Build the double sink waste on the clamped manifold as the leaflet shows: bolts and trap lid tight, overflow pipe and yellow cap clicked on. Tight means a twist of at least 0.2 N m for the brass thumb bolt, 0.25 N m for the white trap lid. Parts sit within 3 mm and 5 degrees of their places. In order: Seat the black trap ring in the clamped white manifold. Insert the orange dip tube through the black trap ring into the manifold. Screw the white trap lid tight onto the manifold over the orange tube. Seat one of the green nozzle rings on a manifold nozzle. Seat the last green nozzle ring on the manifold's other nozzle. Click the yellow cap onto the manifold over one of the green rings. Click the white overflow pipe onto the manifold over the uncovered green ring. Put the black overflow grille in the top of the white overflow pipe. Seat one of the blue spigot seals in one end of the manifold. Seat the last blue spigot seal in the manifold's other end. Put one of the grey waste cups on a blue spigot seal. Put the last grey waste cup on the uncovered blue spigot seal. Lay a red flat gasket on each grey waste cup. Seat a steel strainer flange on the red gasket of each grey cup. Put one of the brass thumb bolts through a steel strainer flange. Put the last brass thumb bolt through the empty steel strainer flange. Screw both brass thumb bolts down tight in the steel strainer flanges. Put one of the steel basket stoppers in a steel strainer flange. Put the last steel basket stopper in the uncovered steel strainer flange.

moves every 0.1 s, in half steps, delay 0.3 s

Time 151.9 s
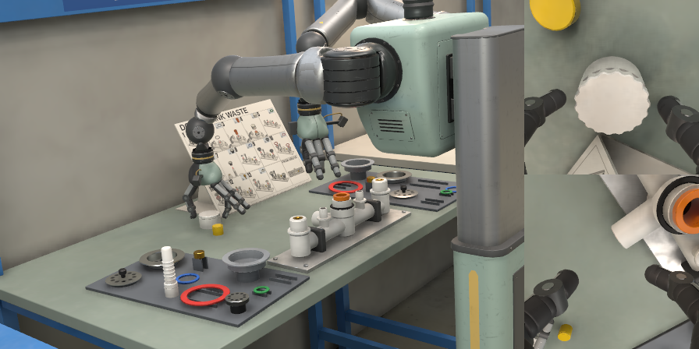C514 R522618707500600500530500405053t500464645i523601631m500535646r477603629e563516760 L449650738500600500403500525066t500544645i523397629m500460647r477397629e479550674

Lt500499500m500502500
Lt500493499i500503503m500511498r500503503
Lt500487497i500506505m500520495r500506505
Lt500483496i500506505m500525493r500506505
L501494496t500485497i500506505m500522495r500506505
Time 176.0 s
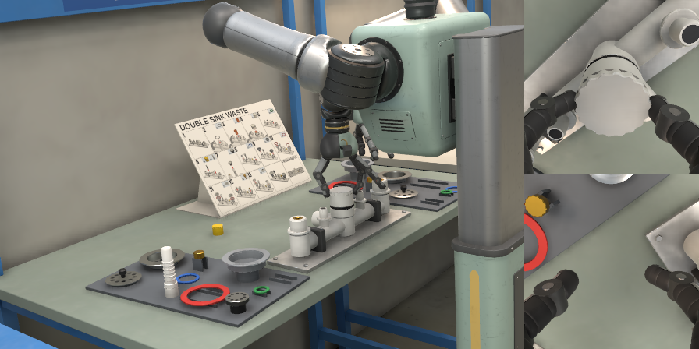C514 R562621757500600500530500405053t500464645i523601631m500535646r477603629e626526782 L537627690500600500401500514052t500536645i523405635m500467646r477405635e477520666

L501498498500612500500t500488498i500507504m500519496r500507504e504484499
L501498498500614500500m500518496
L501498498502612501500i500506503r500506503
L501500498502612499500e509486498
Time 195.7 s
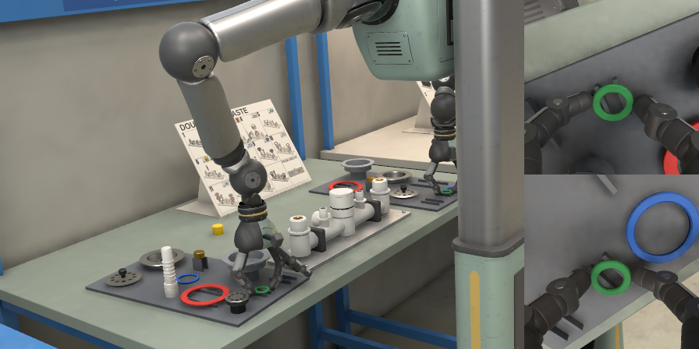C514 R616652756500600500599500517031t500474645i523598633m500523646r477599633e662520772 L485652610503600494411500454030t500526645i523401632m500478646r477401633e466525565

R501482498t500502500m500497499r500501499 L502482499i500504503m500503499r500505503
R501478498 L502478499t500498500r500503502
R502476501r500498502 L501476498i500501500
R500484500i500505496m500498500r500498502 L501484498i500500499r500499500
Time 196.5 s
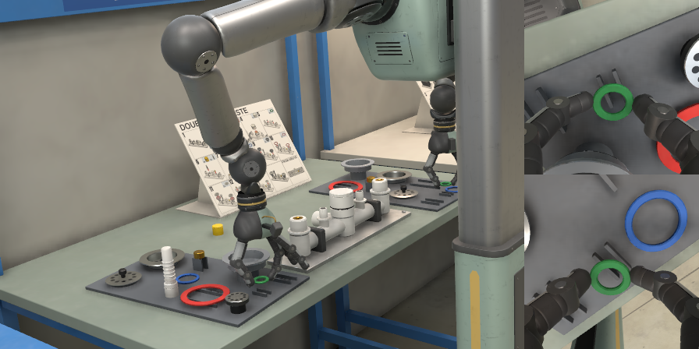C514 R616646756500600500599500517030t500474645i523594637m500523647r477595636e666517770 L485646610503600494411500454030t500526645i523406636m500478646r477406636e467522562

Ri500506495 Lt500499500i500498499r500498498
R497490497r500506495 Lm500502500r500497498
R488474492 Li500498498r500497498
R475460480500502500500r500505496 Lm500501500r500497498
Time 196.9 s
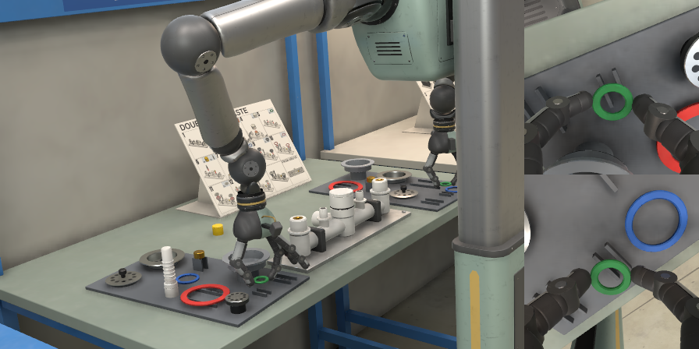C514 R616646756500600500599500517031t500474645i523596635m500523647r477596635e666517770 L485646610503600494411500454031t500526645i523404635m500477647r477405635e467522562

R456454466500506500500i500503497 Li500497498
R439454453500508500500 Lr500498499
R429456443501508498500 Li500498499
R423456442501510498500 Li500498499r500499499
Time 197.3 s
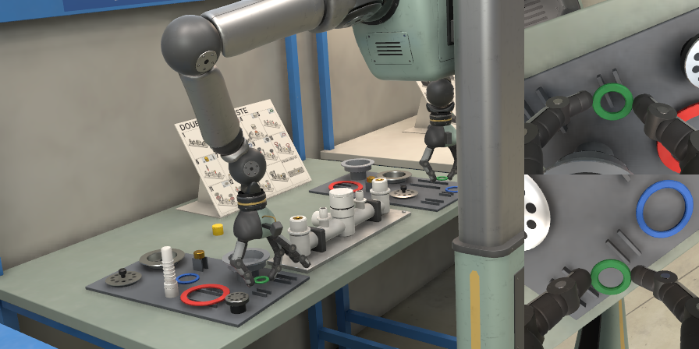C514 R610639752499600500599501515031t500474645i523598633m500523647r477600632e665517770 L485646610503600494411500454031t500526645i523402633m500477647r477402633e467522562

R425460444500510500500 Lr500499499
R426464440500510500500
R427468437500510500500 Lr500497497
R424470434500510500500
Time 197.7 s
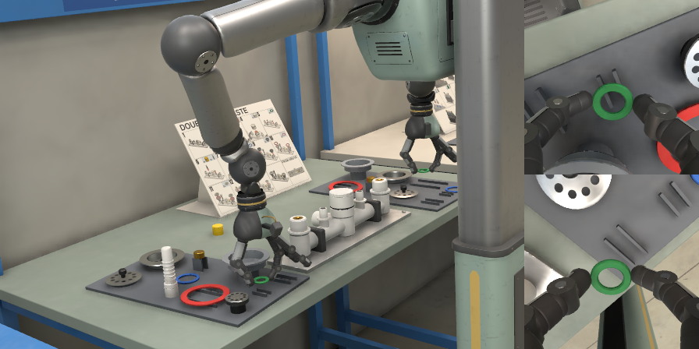C514 R594629740500600500600500508031t500474645i523597634m500523647r477601631e647521779 L485646610503600494411500454031t500526645i523400632m500477647r477402633e467522562

R424474434498510499500e339512507
R425478436498512499500e335492493
R423482435500512500500e329478478
R426486439500510500500e342468463
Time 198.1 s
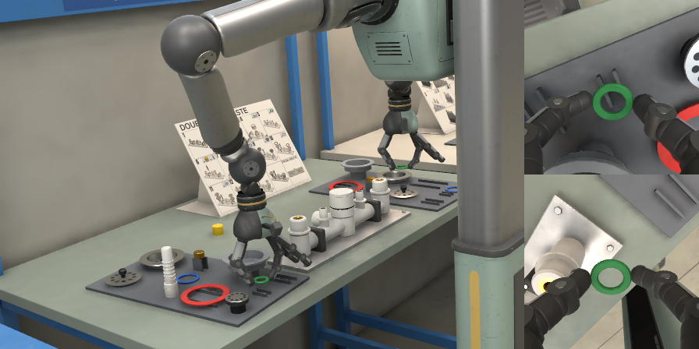C514 R577623726500600500600500501031t500474645i523597634m500523647r477601631e615526784 L485646610503600494411500454031t500526645i523399631m500477647r477402634e467522562

R426488439500510500500e359466454
R431502444500510500500e391490451
R435522452500508500500 L504498501
R454536465498506499500
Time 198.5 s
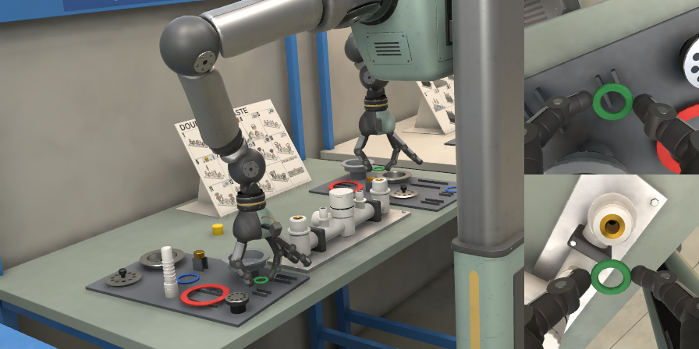C514 R560620713500600500600500493031t500474645i523597634m500523647r477601631e580520777 L485647610503600494411500454031t500526645i523399631m500477647r477403634e467522562

R480542484
R499532498
R504514501
hold
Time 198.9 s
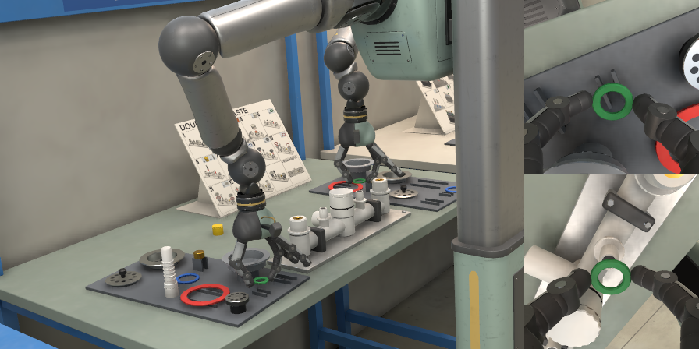C514 R549627705501600500599499488031t500474645i523597634m500523647r477601631e568525769 L485647610503600494411500454031t500526645i523399631m500477647r477403634e467522562

hold
hold
R502502501
R504506501
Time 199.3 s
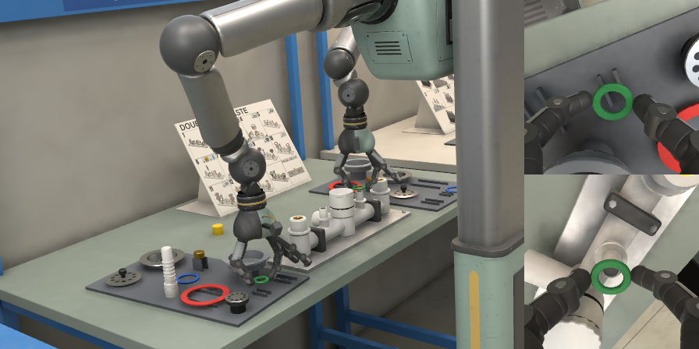C514 R549628705500600500599500488031t500474645i523597634m500523647r477601631e568527769 L485646610503600494411500454031t500526645i523399631m500477647r477403634e467522562

R504508501
R504508501
R502506501
hold
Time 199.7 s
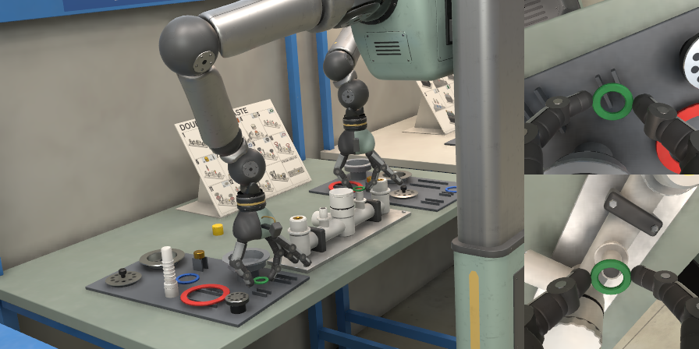C514 R549630705500600500599500488031t500474645i523597634m500523647r477601631e569528769 L485647610503600494411500454031t500526645i523399631m500477647r477403634e467522562

hold
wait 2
R504498501
hold
R504498501
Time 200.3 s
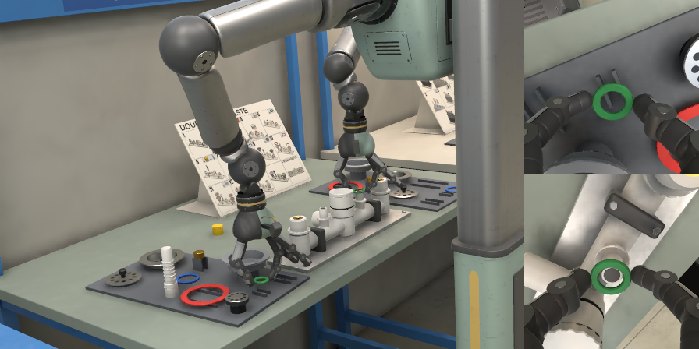C514 R549631705500600500599500488031t500474645i523597634m500523647r477601631e569528769 L485647610503600494411500454031t500526645i523399631m500477647r477403634e467522562

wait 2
R504500501
hold
R504502501
R502504501
R502504499
R504504499
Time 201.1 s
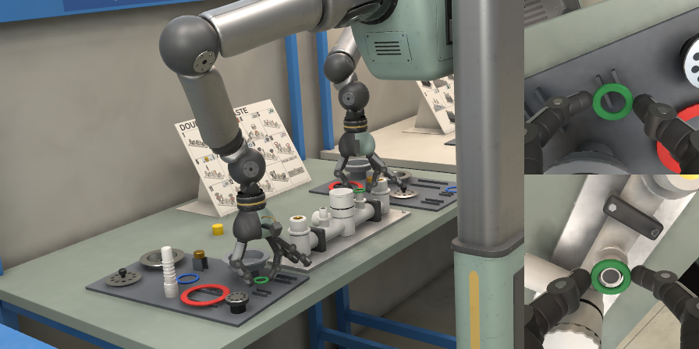C514 R550631705500600500599500488031t500474645i523597634m500523647r477601631e569528769 L485647610503600494411500454031t500526645i523399631m500477647r477403634e467522562

R504502499
hold
hold
R504502501
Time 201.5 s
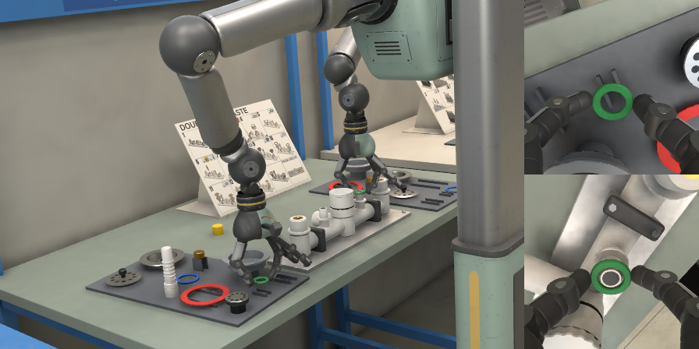C514 R550632705500600500599500488031t500474645i523597634m500523647r477601631e569529769 L485647610503600494411500454031t500526645i523399631m500477647r477403634e467522562

R504504501
hold
R504502499
hold
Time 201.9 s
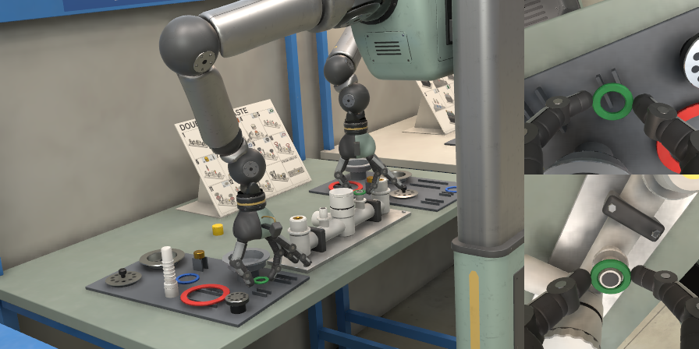C514 R550632705500600500599500488031t500474645i523597634m500523647r477601631e570529769 L485647610503600494411500454031t500526645i523399631m500477647r477403634e467522562

hold
R502500501
hold
hold
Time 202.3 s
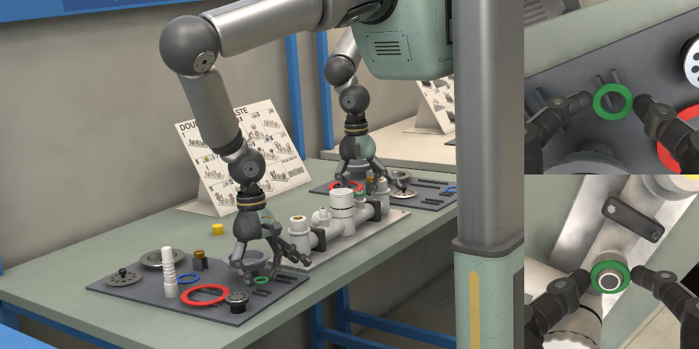C514 R550633705500600500599500488031t500474645i523597634m500523647r477601631e570530769 L485647610503600494411500454031t500526645i523399631m500477647r477403634e467522562

R504502501
R504506501
R504510501
R502512501
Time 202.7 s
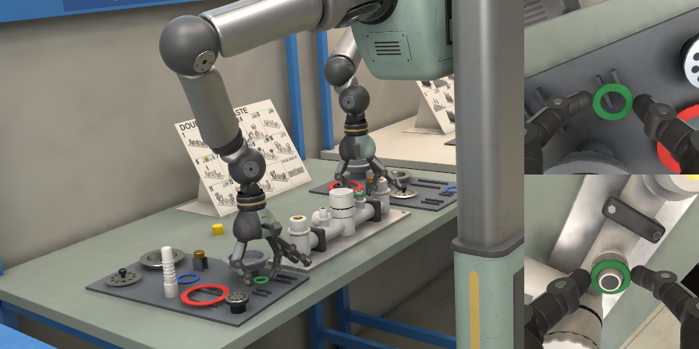C514 R550633705500600500599500488031t500474645i523597634m500523647r477601631e570530769 L485647610503600494411500454031t500526645i523399631m500477647r477403634e467522562

R502510499
R502510499
hold
hold
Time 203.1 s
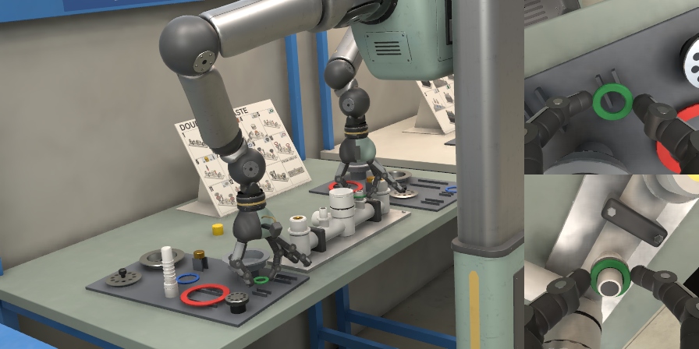C514 R550635706500600500599500488031t500474645i523597634m500523647r477601631e570532769 L485647610503600494411500454031t500526645i523399631m500477647r477403634e467522562

hold
Rt500501500i500502498m500499500
Rt500501500i500501500m500499500
Rt500499500m500501500
Ri500501499
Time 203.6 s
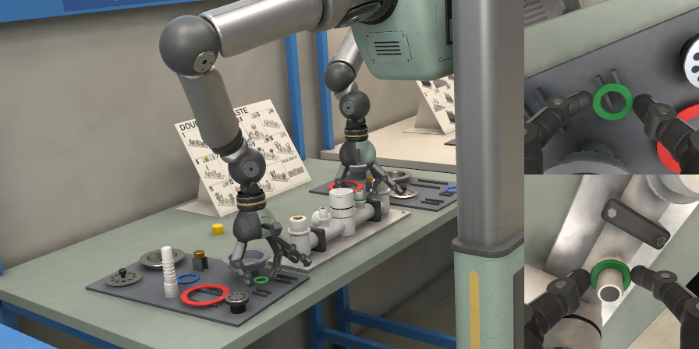C514 R550636705500600500599500488031t500474645i523596635m500523647r477601631e570532768 L485647610503600494411500454031t500526645i523399631m500477647r477403634e467522562

Rt500498500i500500501m500502500
Rt500498500i500501500m500502500
Rt500495500m500505500
Rt500494500i500503498m500507500r500501499
Rt500496500i500504496
Ri500504497
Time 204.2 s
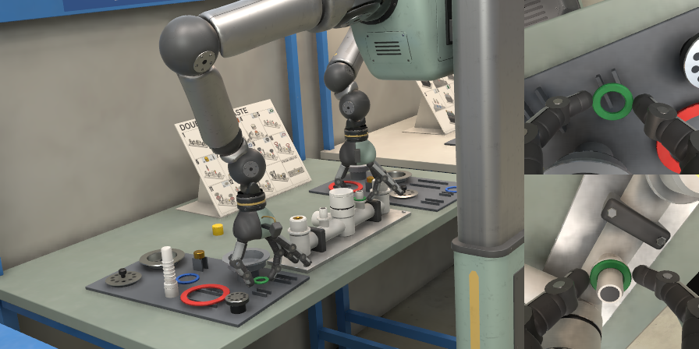C514 R550636705500600500599500488036t500472645i523597634m500526647r477601631e570532768 L485647610503600494411500454031t500526645i523399631m500477647r477403634e467522562

Rt500499500i500503497r500502498
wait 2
Ri500503498
Rr500503497
R502498501i500504496
R502496499i500502498
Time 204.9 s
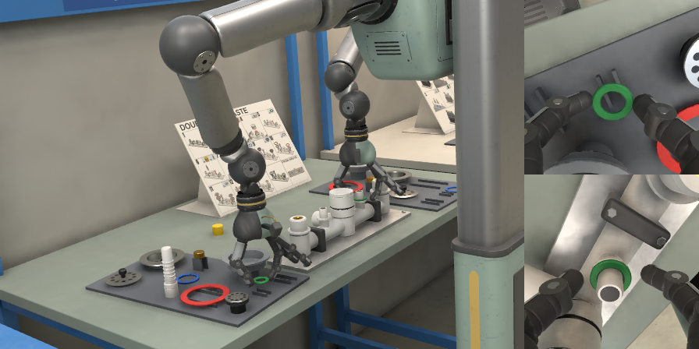C514 R550636705500600500599500488046t500468645i523599633m500531647r477601631e570532768 L485647610503600494411500454031t500526645i523399631m500477647r477403634e467522562

R504494499
R504488501
R503478503
R502470501
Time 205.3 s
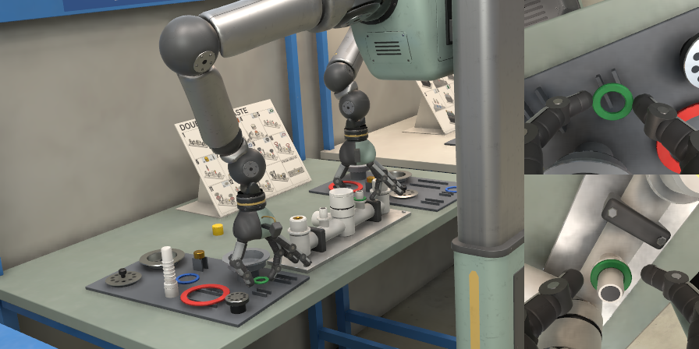C514 R550636705500600500599500488046t500468645i523602630m500531647r477601631e570532768 L485647610503600494411500454031t500526645i523399631m500477647r477403634e467522562

R502464501
R502470499502500501500
R502484501
hold
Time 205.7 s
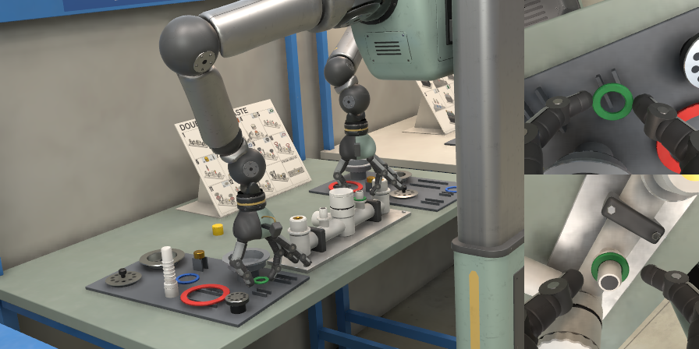C514 R550631706500600500599500488046t500468645i523602629m500531647r477601631e570528769 L485646610503600494411500454031t500526645i523399631m500477647r477403634e467522562

hold
hold
R511486505 L507480506500502500500
R523474515e517474520 L512460514500506500500
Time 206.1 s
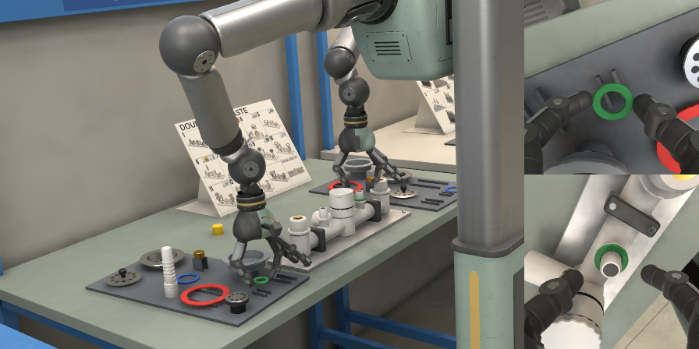C514 R550628706500600501599500488046t500468645i523602629m500531647r477601631e569527769 L485647610503600494411500454031t500526645i523399631m500477647r477403634e467522562

R536472532e540472533 L526448533499512502500
R551478546e566476545 L538446555499518502500
R560484557e583476545 L545450572500522500500
R563488561e597480546 L549456581500526500500
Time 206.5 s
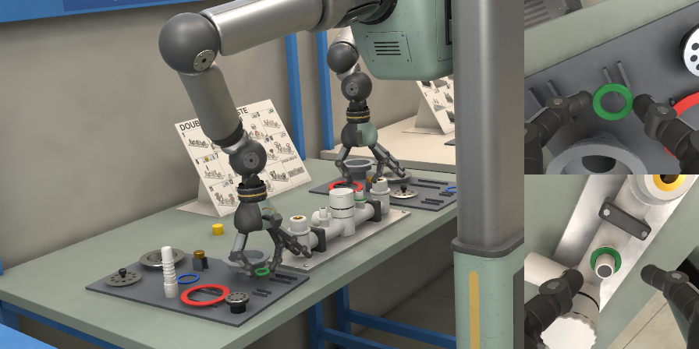C514 R554624709500600501599500488046t500468645i523602629m500531647r477601631e573523773 L487639614503600494409500458031t500526645i523399631m500477647r477403634e467520562

R563492561e607482540 L550462584499528502500
R564494559e616482532 L554464585500528500500
R565496557500500500500e622482524 L555468587500528500500
R566498557e631482514 L558472592500530500500e479504675
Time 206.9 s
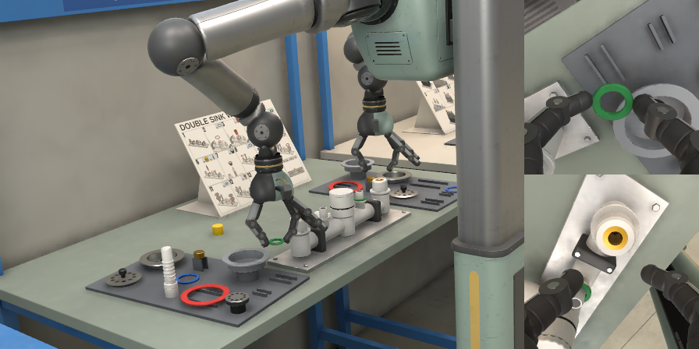C514 R567621722500600500599500488046t500468645i523602629m500531647r477601631e594518782 L497630631501600494403499476031t500526645i523399631m500477647r477403634e457524582

R566496559e644492499 L557476590498530499500e495484680
R567494562e655498485 L555480589498530501500e510468676
R569496562e646492472 L555488587500530500500e529470657
R567498564 L553494587500530500500e541468644
